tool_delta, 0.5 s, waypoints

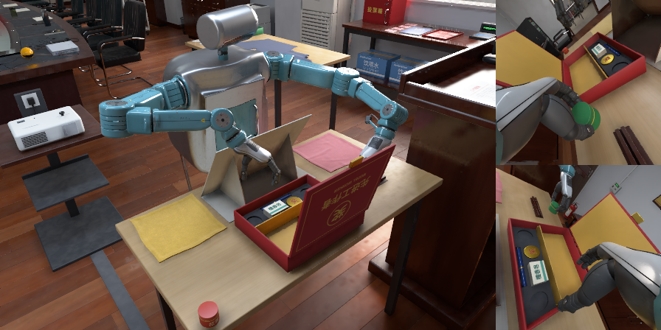R 5 650 954, 0 100 0, 96 0 -29, 80, tips 15 -1 125, 21 94 125, 4 95 125. L 371 732 1078, -3 100 3, 67 0 74, 46, tips 16 -15 124, 21 -76 125, 4 -76 125. Base. Camera 854, -3 53 85, 100 5 0

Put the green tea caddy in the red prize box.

R500500500500500500501t500499500m500501500 L609428484493509569486t501490499i500507499m500505499 B500500500
